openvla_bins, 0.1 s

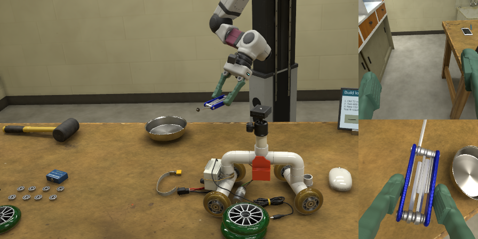R 140 -70 1357, -49 87 -2, -65 -35 67, 36. L 1081 -459 1509, -14 61 -78, -99 -15 5, 100. Camera 669, -9 -90 -42

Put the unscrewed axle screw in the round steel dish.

120 131 139 125 142 131 1 128 128 128 128 128 128 255
